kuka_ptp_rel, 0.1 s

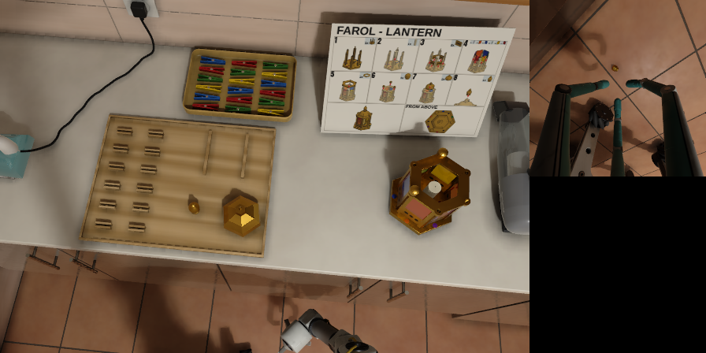R joints 26 50 -78 66 -128 28 26, 258 -365 186, 0 0 -100, -99 -13 0, 38, tips 0 -25 200, 22 12 200, -22 12 200. Torso joints 180. Base. Camera 214 -265 2041, 36 -6 -93, -17 -99 0

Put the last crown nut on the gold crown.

PTP_REL {A1 -0.63, A2 -0.14, A3 0.93, A4 -0.22, A5 -0.28, A6 -0.11, A7 -0.39}
GRIP(37.7)
SET_torso({t1 -2.4})
